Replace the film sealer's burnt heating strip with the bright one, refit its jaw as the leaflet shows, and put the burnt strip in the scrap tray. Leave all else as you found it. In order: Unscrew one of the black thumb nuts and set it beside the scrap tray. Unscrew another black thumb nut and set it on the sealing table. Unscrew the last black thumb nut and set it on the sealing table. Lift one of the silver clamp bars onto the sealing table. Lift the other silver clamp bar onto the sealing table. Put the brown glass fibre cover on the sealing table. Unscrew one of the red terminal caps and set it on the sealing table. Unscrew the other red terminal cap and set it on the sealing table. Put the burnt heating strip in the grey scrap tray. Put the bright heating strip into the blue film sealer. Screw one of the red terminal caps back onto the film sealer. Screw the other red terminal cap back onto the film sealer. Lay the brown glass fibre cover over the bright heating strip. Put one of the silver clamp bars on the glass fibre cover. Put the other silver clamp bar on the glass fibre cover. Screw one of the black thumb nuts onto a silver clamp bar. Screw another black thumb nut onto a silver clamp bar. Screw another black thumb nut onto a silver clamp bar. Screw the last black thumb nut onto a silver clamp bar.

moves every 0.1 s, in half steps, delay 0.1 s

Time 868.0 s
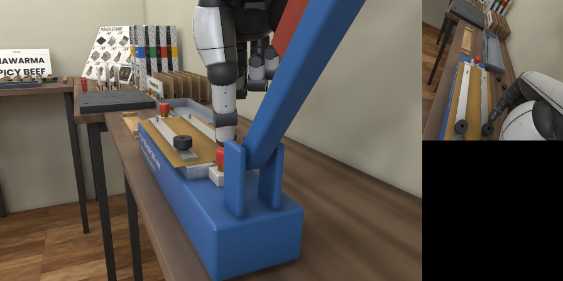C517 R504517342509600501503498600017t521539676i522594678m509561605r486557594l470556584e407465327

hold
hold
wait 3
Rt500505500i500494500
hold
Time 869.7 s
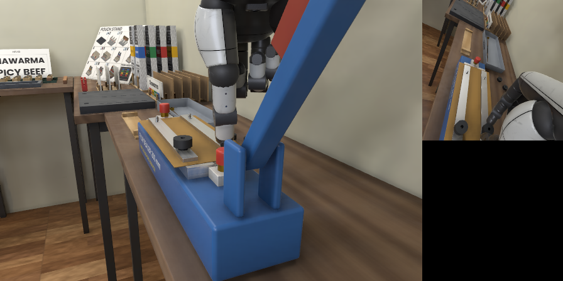C517 R504517343507600501503498600005t522547676i523585678m509561601r486557590l470556581e408466327

Rt500508498r500501496l501501497
Rm500500496r500501496l500501497
Rm500500496r499501496l500501497
hold
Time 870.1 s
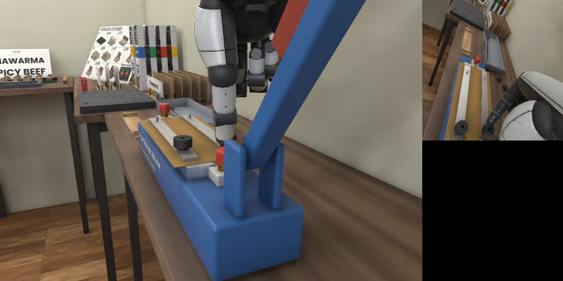C517 R504517343508600502503498600005t521547676i522585678m509561597r486558586l471557577e407465327

R498500498m500501496r500501497l500501497
hold
R498500500500508500500t501508498m500501497r500502498l500501498
R498500500500528500500m500502498r499502498
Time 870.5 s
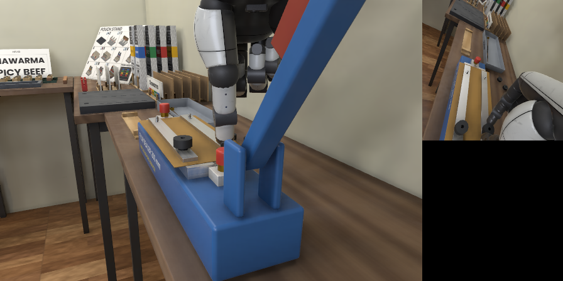C517 R504517343507600502503498600005t521547676i522585678m509562591r486559581l470559573e408465327

R498500498500548500500
R498498498500560498500
R498498500498566498500
R496500499498568498500
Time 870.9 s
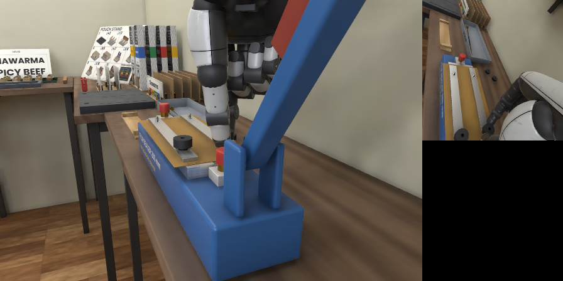C517 R503517343506600499533498594006t520547676i522584678m510564589r486560580l469559572e398462328

R496498499499570496500
R496498497499570496500
R496498499499570496500t504508498r500501499
R498498500498568498500
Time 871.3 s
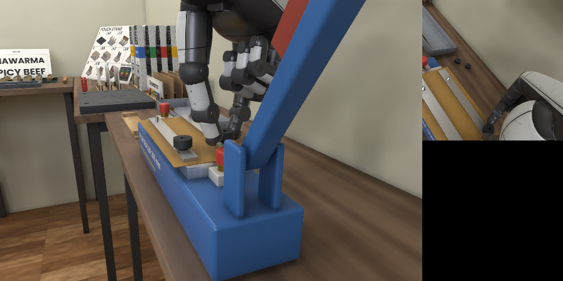C517 R503517344505600496575499566006t520547676i522585678m510564589r486560580l469559572e382458331

R496498499498570498500
R496500499498570498500
R496500501496568497500
R498498502496568497500
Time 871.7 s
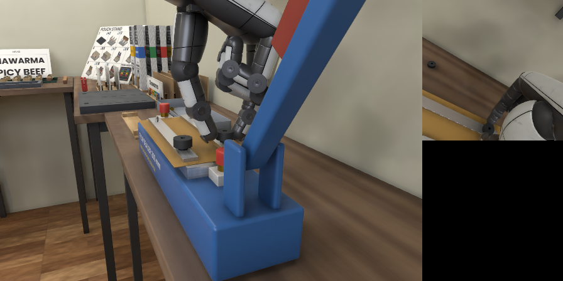C517 R504517345502600494598499520006t522548676i522585678m510564589r486561579l469559572e371458332

R498498502498568500500
R498500502498568500500
R498500502498570500500
R498500502498568502500
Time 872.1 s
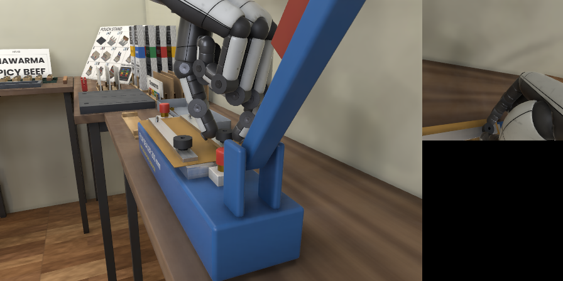C517 R505517346499600494595499469006t522548676i522585678m510564589r486561579l469559572e370458332

R500502502498568502500
R500502502498568502500t500507498
R500502502497562504500
R500502502497550504500
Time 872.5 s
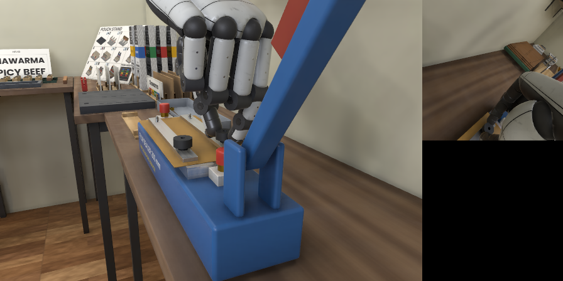C517 R506517346497600495567498426006t522548676i522585678m510564589r486561579l469559572e380458335

R500502502500530502500
R498502500500510502500
hold
hold
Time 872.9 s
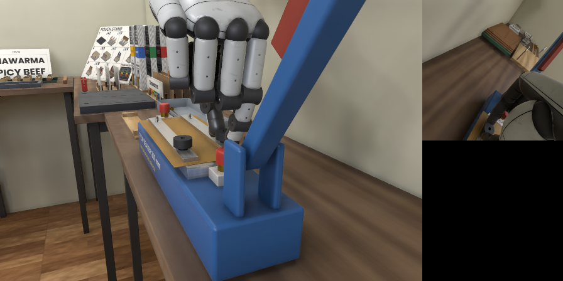C517 R506517346495600495548498412006t521547676i522585678m510564589r486561579l469559572e387459338

R498498500500500500500t501506499i501492498
Rt500502500i500497500
Rt500499500i500501500
hold
Rt500498499i500502499
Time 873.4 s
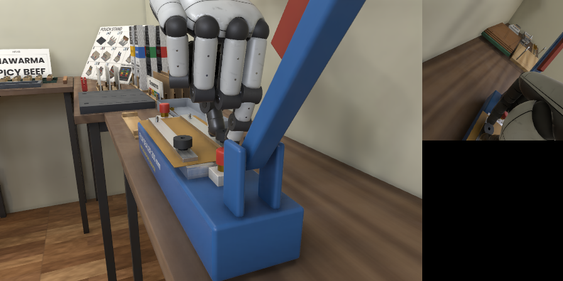C517 R506517346495600495548498412008t521546676i522586678m510564589r486561579l469559572e387459338

Rt500498500i499502500
Rt500494500i499507500m500499502r500499502l500499502
Rt500495501m500501505
Rm499499507r500497508l501497507
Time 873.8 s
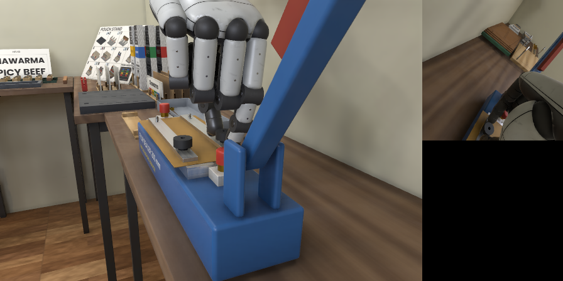C517 R506517346495600495548498412015t521542676i521591678m510564590r486560580l469559573e387459338

Rm499498511r500498506l501498504
Rt500499500l501498507
R500496500m500501505r500500503l501499506
R500496500500496502500m500500503
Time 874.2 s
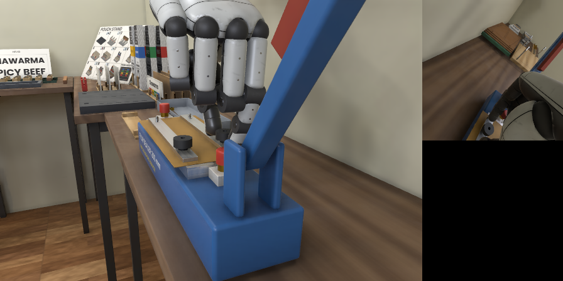C517 R506517346495600495548498412017t521539676i521595678m509562601r486558587l470556580e387459338

R500496500500478502500m500500503r500500503
R498498500500456500500r500500503l500500501
R496498497500432498500m500500502r500500503l500500501
R496498497502414498500r500500503
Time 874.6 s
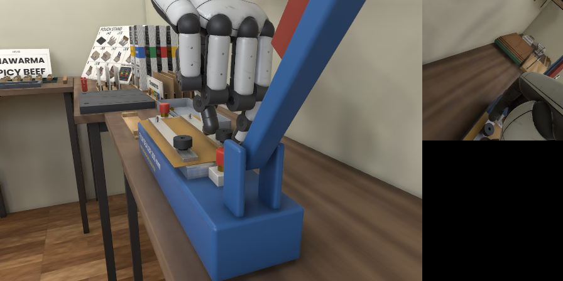C517 R506517346495600493567499426018t521539676i521595678m509562604r486558591l470555584e383458336

R496496497502418498500r500499502
R498496500503428496500
R498498500503436496500
R498498498503440496500
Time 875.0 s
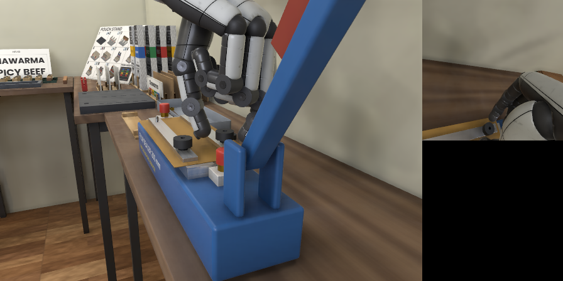C517 R504517346498600492597500476018t521539676i521595678m509561605r486557594l470555585e371458332

R498498498503444496500
R498498498502444498500
R498496498502444498500
R500498500502446498500
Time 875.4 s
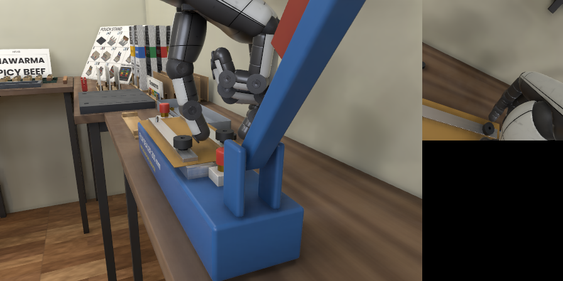C517 R503517345502600492598499518018t521539676i521595678m509562605r486557594l470555585e370458332

R500498500502444498500
R500500500502442500500
R500500500504438501500
R500500500504432501500
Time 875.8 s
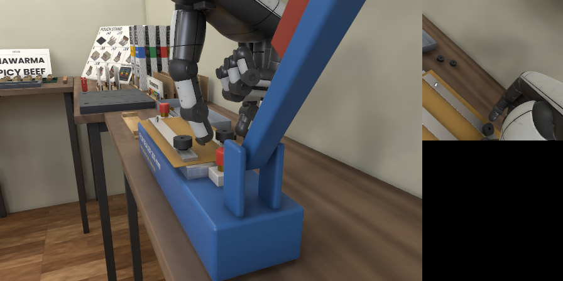C517 R503517345506600493582499558018t521539676i521595678m509562605r486557594l470555585e376458332

R500498500502430500500
R500498500502424502500
R500500500501418504500
R500500498501426504500
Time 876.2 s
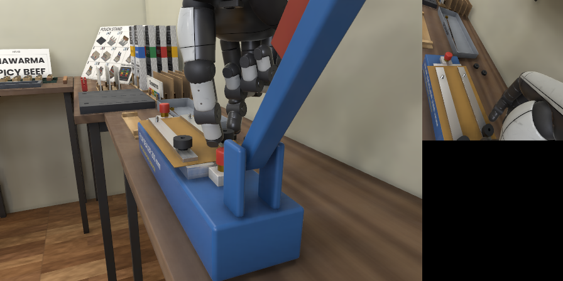C517 R503516344509600498539499592018t521539676i521595678m509562605r486557594l470555585e391460329

R498500500501442504500
R498500502501462504500
R500500500501484504500
R498498500
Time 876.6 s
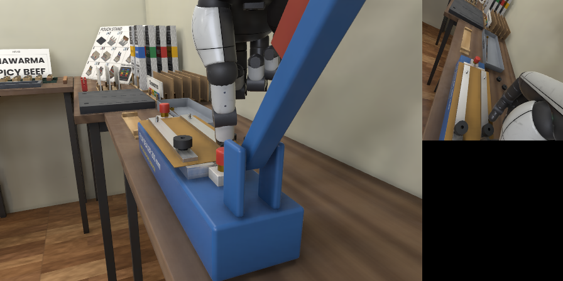C517 R504517343509600501502498600018t521539676i521595678m509562605r486557594l470555585e406465327

hold
R498498500500500500500
Rt500504500i500495500
hold
Rt500504500i500495500
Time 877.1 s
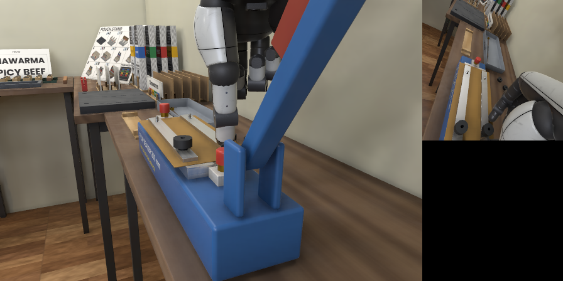C517 R504517343508600502502498600016t521540676i521593678m509562605r486557594l470555585e408466327

Rt500504500i500494500
Ri500494500
Rt500504500i501494500
Rt500501500i500497499
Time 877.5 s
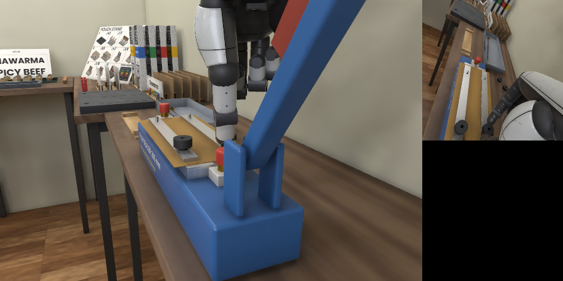C517 R504517343508600502502498600008t521545676i522587678m509562605r486557594l470555585e408466327

Rt501504499i501494498m500500498r500501498l500500498
Rt501508498i502491497m500499495r500500496l501500496
Rt501509497i502490497r500500496l501501496
R496498499500512500500t501510497i502489497m500500495r500500496l501501496
R496498499500532500500i501489497m500500495r500500496l501501496
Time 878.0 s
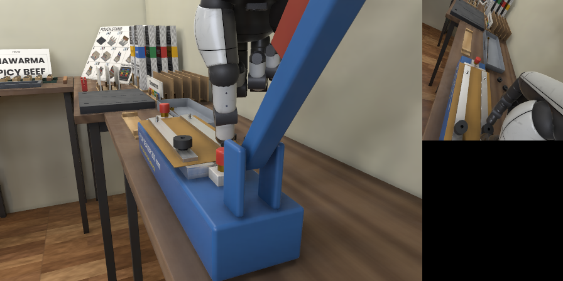C517 R504517343508600502503498600006t521546676i523585678m509561601r486557590l470556580e408466327

R496498499500554500500r500500496
R496498499500572498500m500500496r500501496l500501497
R496498499500580498500t503509498m500500496r500501496l500501497
R496498499498578498500
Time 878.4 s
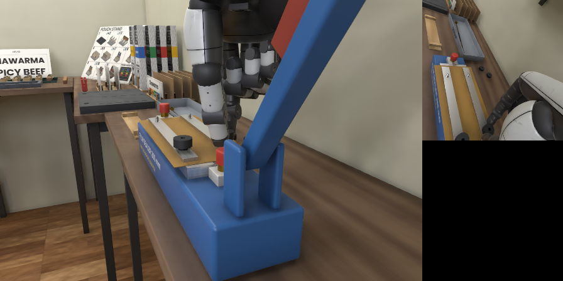C517 R503517344506600498545499589005t519547676i522585678m509562595r486558585l470557576e396461328

R496498499499574496500t504509498m500500496r499501497l500501497
R496498499499570496500
R496498499499562496500m500501497r499502498l500501498
R496498499498558498500
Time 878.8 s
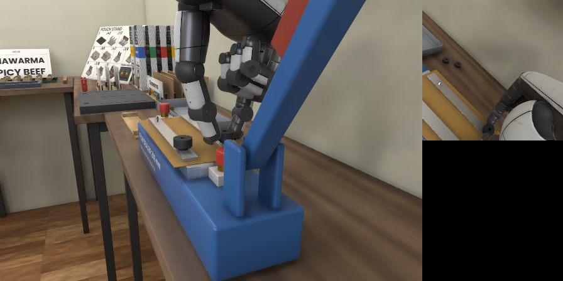C517 R503517345504600495585499553005t520547676i522585678m509562591r486558581l469559573e379458332

R496498501498558498500m500502498r500502499l500501500
R496500501496556497500
R496500501496554499500
R498500502498554500500
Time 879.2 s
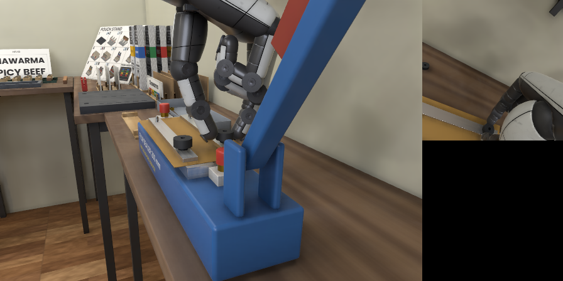C517 R504517345502600493599498514006t520548676i522586679m510564589r486560580l469560572e370458332

R498500502498558500500
R496500501498560500500
R498500500498562500500
R498500500498570502500
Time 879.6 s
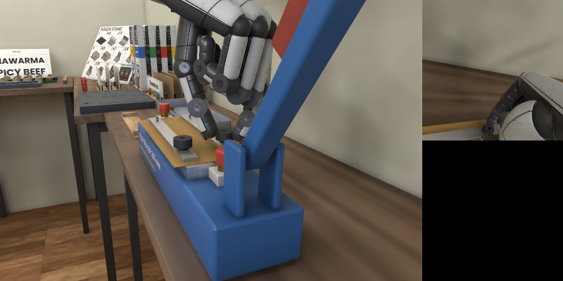C517 R504517346500600493596498471006t521548676i522586679m510564589r486560580l469560572e369458332

R498500502498582502500
R500502502498588502500
R500500502498574502500
R500500502497552504500
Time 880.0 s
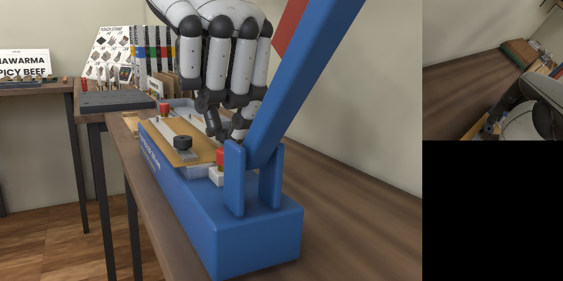C517 R506517346497600495563498422006t521548676i522585679m510564589r486560580l469560572e379458335

R500500502497526504500
hold
hold
Rt502507498i501490497r500501499
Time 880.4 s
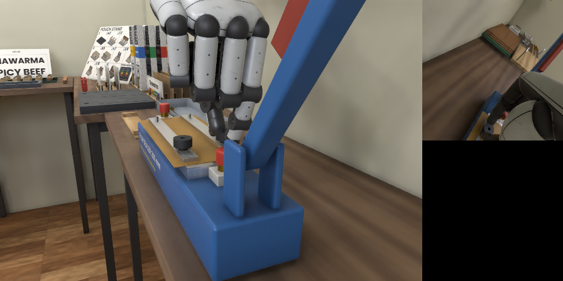C517 R506517346495600494548498413006t521548676i522585679m510564589r486560580l469560572e387459338

Rt501503500i501495499
Rt500499500i500501500r500499500
Rt500499500r500499500
Rt500498500i499501500
Rt500498500i499502500
Rt500496500i499503500
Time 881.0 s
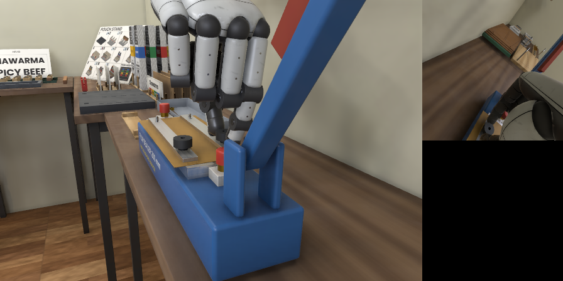C517 R506517346494600494549498413009t521546676i522588679m510564589r486560580l469560572e387459338

Rt500494500i499508499m500498507r500498506l501497504
Ri500506499m500499506r500498505l500498504
Ri500503499m499499510r500498510l501498507
Rt501499500
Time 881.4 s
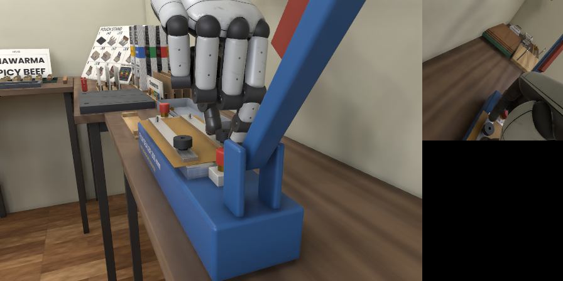C517 R506517346494600494549498413018t521540676i521595678m510563595r486558585l469557576e387459338

Ri500499500m499501506r500499506l500500502
Rm500500503r500500503l500500502
R498498498500486500500m500500503l500500502
R498500498500466500500m500500503l500500502
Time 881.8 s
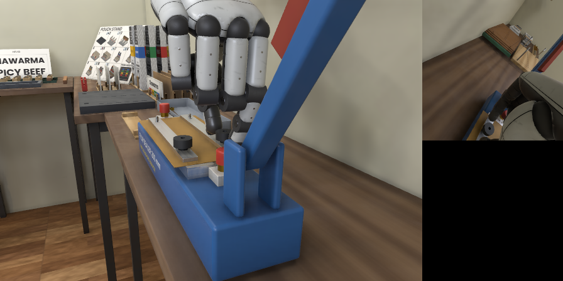C517 R506517346494600494550498413018t521539676i522595678m509562602r486557593l469557581e387459338

R498498498502438500500m500500503l500500502
R498496500502416500500
R496494499500414498500l501499501
R496496497503426496500m500500501l501499501
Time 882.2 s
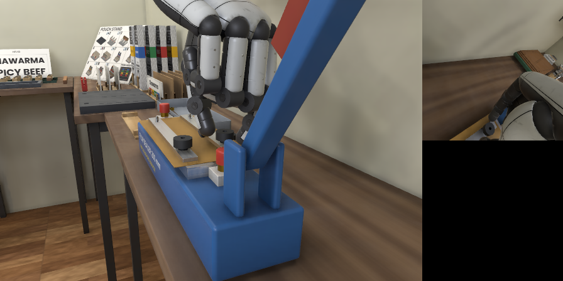C517 R505517346496600492585500448018t522539676i522595678m509562605r486557593l469557583e377458334

R496498497503434496500
R498498498503440496500
R498498498503444496500
R500496498502444498500
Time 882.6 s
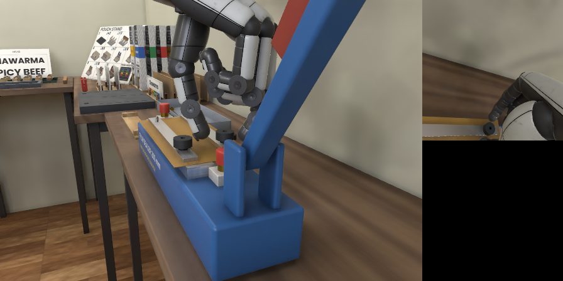C517 R504517346500600491600499494017t522539676i522595678m509561605r486557593l470556584e370458332

R500496498502444498500
R500498498502444498500
R500500498502444498500
R500498500504444499500
